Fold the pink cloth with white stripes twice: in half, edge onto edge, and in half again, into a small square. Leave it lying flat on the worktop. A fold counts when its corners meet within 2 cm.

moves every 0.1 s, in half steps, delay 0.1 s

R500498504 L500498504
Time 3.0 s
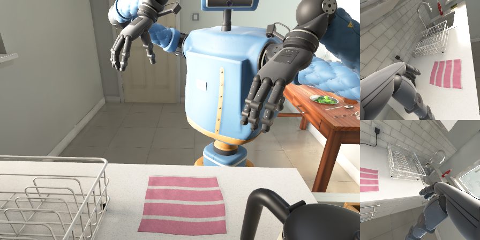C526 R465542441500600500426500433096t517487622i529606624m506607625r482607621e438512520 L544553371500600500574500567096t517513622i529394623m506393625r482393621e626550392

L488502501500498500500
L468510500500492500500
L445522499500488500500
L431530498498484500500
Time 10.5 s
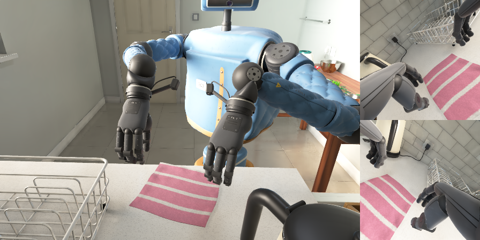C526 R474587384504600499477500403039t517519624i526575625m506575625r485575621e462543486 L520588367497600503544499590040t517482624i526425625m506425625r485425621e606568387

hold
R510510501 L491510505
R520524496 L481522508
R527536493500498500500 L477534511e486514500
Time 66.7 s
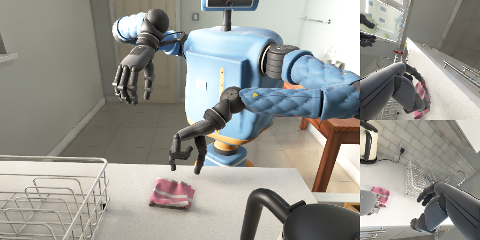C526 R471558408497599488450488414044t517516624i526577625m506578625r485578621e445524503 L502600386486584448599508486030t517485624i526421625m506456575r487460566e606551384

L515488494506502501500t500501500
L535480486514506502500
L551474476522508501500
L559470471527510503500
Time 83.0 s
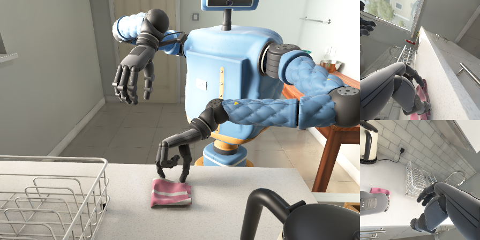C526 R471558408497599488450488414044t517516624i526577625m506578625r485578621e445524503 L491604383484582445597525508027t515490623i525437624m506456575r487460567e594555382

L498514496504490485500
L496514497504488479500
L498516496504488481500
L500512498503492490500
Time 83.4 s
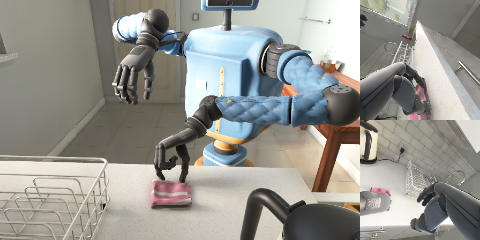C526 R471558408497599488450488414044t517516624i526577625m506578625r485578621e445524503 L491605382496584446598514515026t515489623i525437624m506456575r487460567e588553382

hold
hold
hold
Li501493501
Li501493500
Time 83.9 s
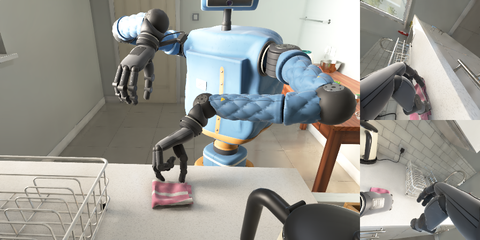C526 R471558408497599488450488414044t517516624i526577625m506578625r485578621e445524503 L490605382501584446598510518026t516490623i525438624m506456575r487460567e585553382

hold
Li501492501
Li501491501
hold
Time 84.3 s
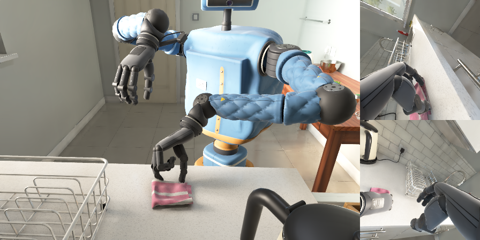C526 R471558408497599488450488414044t517516624i526577625m506578625r485578621e445524503 L490605382501585447598510518028t516489623i525433624m506456575r487460567e585553382

hold
hold
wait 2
L502510500500500502500
hold
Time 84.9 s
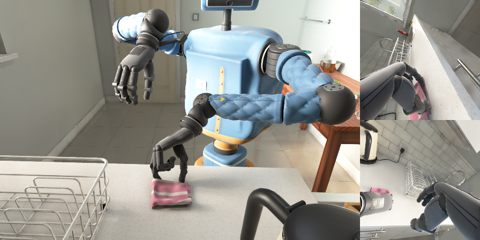C526 R471558408497599488450488414044t517516624i526577625m506578625r485578621e445524503 L490605382501584447598510518030t516489623i526429624m506456575r487460567e585553382

L502510500500500502500
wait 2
Li501492501
Li501489501
L504510500i501490500
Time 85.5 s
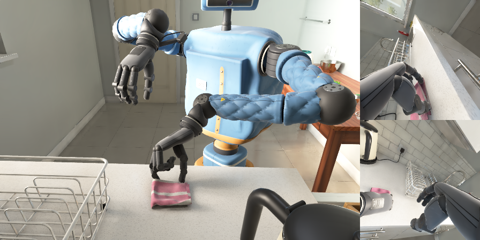C526 R471558408497599488450488414044t517516624i526577625m506578625r485578621e445524503 L490605382501584446598511518033t516490623i526424625m506456575r487460567e585553382

Li501493500
hold
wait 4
L504506501497502510500
L506504501496502519500
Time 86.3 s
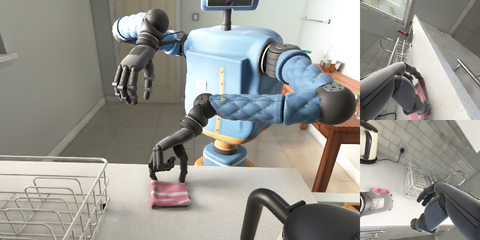C526 R471558408497599488450488414044t517516624i526577625m506578625r485578621e445524503 L490605382501584446598510518035t516489623i527418625m506456575r487460567e585553382

L506504501498502514500
hold
hold
Li499506500
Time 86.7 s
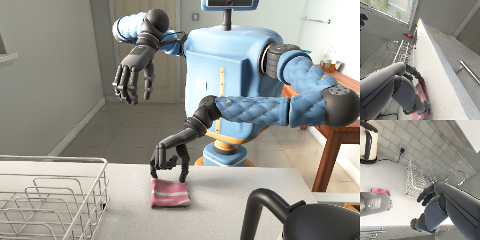C526 R471558408497599488450488414044t517516624i526577625m506578625r485578621e445524503 L491605382494583445597518516035t516489623i527418625m506456575r487460567e589554382

Li499508501
hold
Li499508500
Li499510499
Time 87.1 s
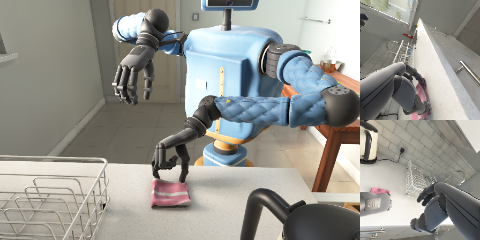C526 R471558408497599488450488414044t517516624i526577625m506578625r485578621e445524503 L491605382494583445597518516032t515490623i526425626m506456575r487460567e589554382

hold
hold
hold
hold
L500512498503496492500
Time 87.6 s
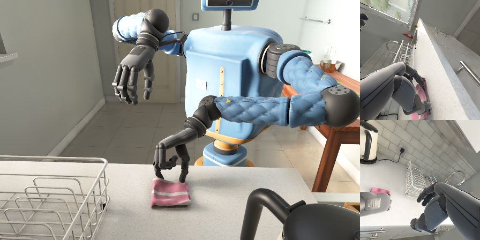C526 R471558408497599488450488414044t517516624i526577625m506578625r485578621e445524503 L491605382494583445597518516028t515490623i525434625m506456575r487460567e589554382

L498516496506492483500
L498514496504494487500
hold
hold
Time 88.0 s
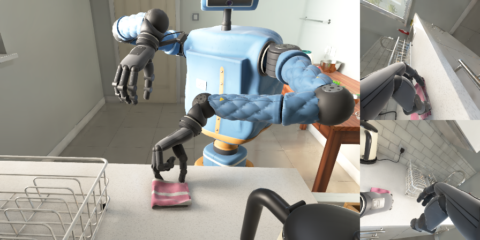C526 R471558408497599488450488414044t517516624i526577625m506578625r485578621e445524503 L490605382502585447597510520028t516490623i525436624m506456575r487460567e584553382

hold
Li501493500
Li501492501
Li501491501
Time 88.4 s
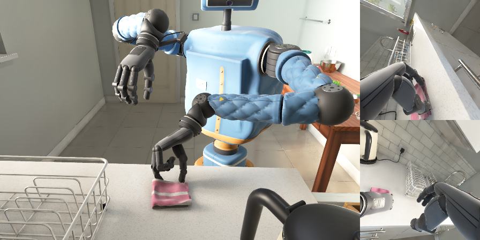C526 R471558408497599488450488414044t517516624i526577625m506578625r485578621e445524503 L490605381502585447597510520028t516490623i525434624m506456575r487460567e584553382

Li501490501
hold
Li501490501
Li501490501
Li501490500
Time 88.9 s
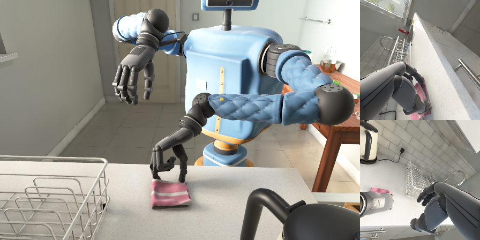C526 R471558408497599488450488414044t517516624i526577625m506578625r485578621e445524503 L490605381503585447597510520030t516489623i526428624m506456575r487460567e584553382

Li501490500
hold
hold
hold
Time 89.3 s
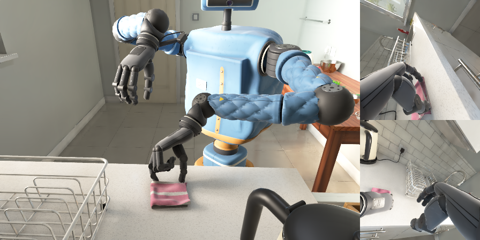C526 R471558408497599488450488414044t517516624i526577625m506578625r485578621e445524503 L490605381503585447597510520034t516489623i526421624m506456575r487460567e584553382

L500506502503502492500
L498502500504500481500e474480499
L496500500505500473500
L494498501506500467500
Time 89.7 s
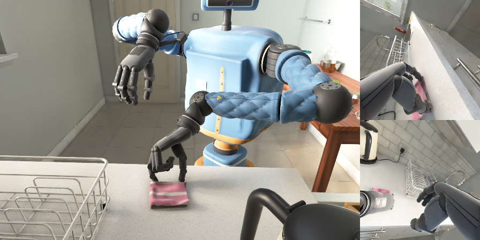C526 R471558408497599488450488414044t517516624i526577625m506578625r485578621e445524503 L490605381508585448598503520035t519490624i527420624m506456575r487460567e582551382

L494498501507500463500
L494500501508498465500
L498502502505498475500
hold
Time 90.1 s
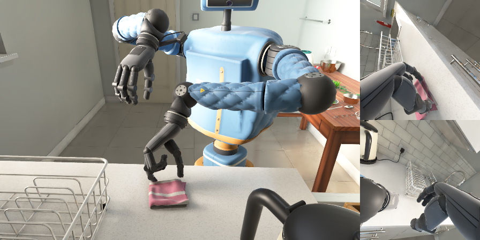C526 R471558408497599488450488414044t517516624i526577625m506578625r485578621e445524503 L489603381528583452596480520035t519490624i527420624m506456575r487460567e572546383

hold
hold
L500498502500500500500
hold
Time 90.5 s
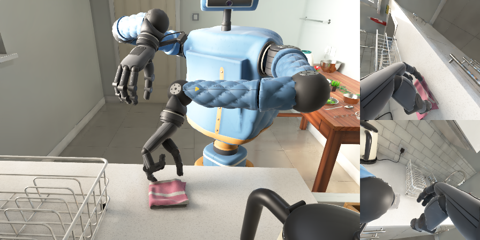C526 R471558408497599488450488414044t517516624i526577625m506578625r485578621e445524503 L489603381531582453595476521035t519490624i527419624m506456575r487460567e570545383

hold
hold
hold
L500496504
L501494508
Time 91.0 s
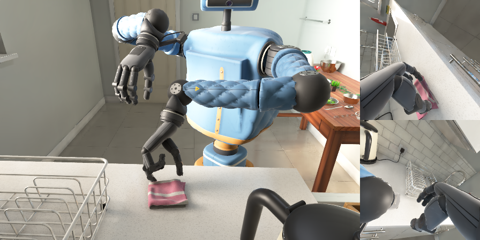C526 R471558408497599488450488414044t517516624i526577625m506578625r485578621e445524503 L489603381531583453595477521036t519490624i527419624m506456575r487460567e570545383

L502494514
L502492518
L503488522
L503486524
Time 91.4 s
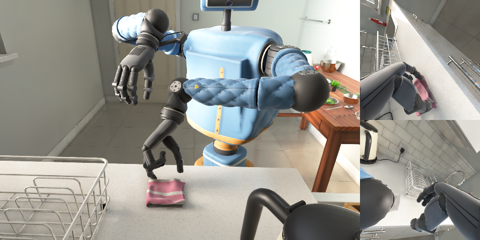C526 R471558408497599488450488414044t517516624i526577625m506578625r485578621e445524503 L489602384531582453595476521037t519490624i527417625m506456575r487460567e570545384

L503478524
L508468519
L516462512505504505500
L529462503511506511500
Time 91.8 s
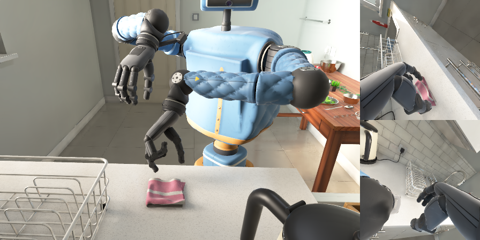C526 R471558408497599488450488414044t517516624i526577625m506578625r485578621e445524503 L490596388530583453595477520037t519490624i527417625m506456575r487460567e569543384

L552470494516508514500
L569480487518510516500
L581490484520512518500
L580498482520512518500
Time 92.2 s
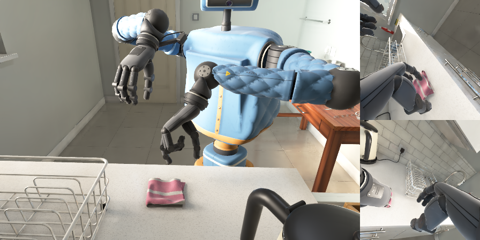C526 R471558408497599488450488414044t517516624i526577625m506578625r485578621e445524503 L502592386517591462598486511037t519490624i527417625m506456575r487460567e588543382

L572504483518510516500
L559504487516510514500
L543504493511508511500
L532502494507504507500
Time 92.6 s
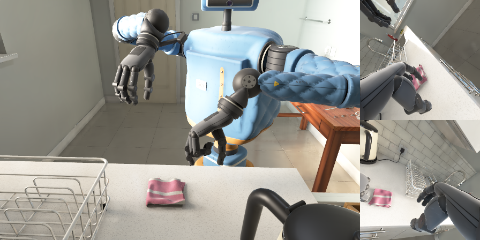C526 R471558408497599488450488414044t517516624i526577625m506578625r485578621e445524503 L516593383503596473600497502037t519490624i527417625m506456575r487460567e614546386

L516500498504502503500
hold
hold
hold
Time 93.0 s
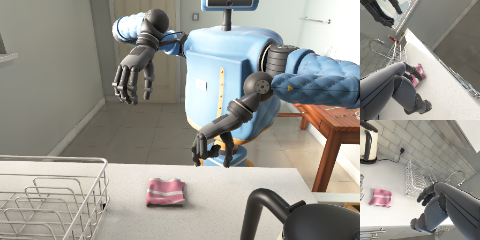C526 R471558408497599488450488414044t517516624i526577625m506578625r485578621e445524503 L519593382500597476600500500037t519490624i527417625m506456575r487460567e620546389

Lt504498501i500496500m500500501
Lt528484499i502484498m500500515r500501506
Lt549459487i504463490m500471544r500493530
Lt548437469i505454480m500419542r497453551
Lt519428455i504463479m500399513r492402528
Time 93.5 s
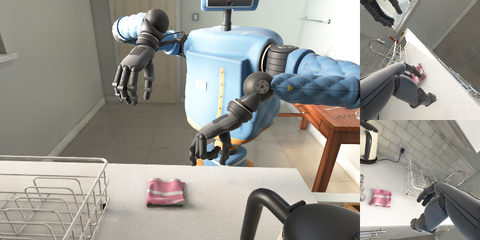C526 R471558408497599489450488414044t517516624i526577625m506578625r485578621e445524503 L519593382500597476600500500032t547476623i529399623m506454595r487461577e620546389

Lt492444462i502480485m500423486r492410503
Lt484469479i501491492r495446482
Lt490489494i501493493m500490491
Lt494495498m500493493r499492493
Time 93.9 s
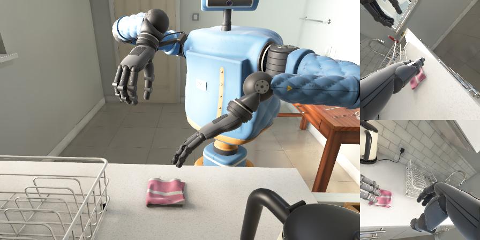C526 R471558408497599488450488414044t517516624i526577625m506578625r485578621e445524503 L519593382500597476600500500028t566402577i533362601m506354608r479365606e620546389

L494498499502500504500t494497498m500495495r499494494
L481500490505502511500
L466506484510502517500
L455514479513502523500r500499499
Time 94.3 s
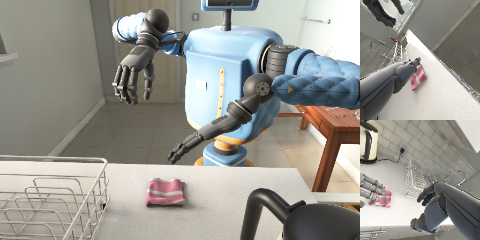C526 R471558408497599488450488414044t517516624i526577625m506578625r485578621e445524503 L517594381496597478600504500028t558397574i533357596m506347602r478357598e620547389

L451522476513504527500e481510492
L453532478516504528500t500499500e479512493
L457538479516504528500
L464546482514504529500
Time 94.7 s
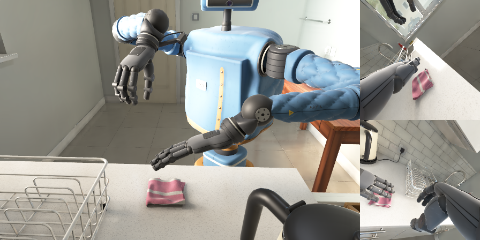C526 R471558408497599488450488414044t517516624i526577625m506578625r485578621e445524503 L506599376478597489598522499028t558397574i533357596m506347601r478356597e616549387

L472546485513502527500
L483540492511502521500t501500500
L492540497506500513500
L498544500
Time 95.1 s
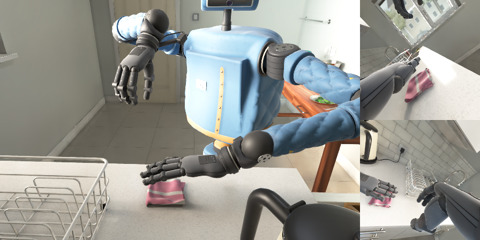C526 R471558408497599489450488414044t517516624i526577625m506578625r485578621e445524503 L499609372460592499592540499028t559397574i533357596m506347601r478356597e613556387

L500544504500500502500
L500540504
L500534504
L500524504
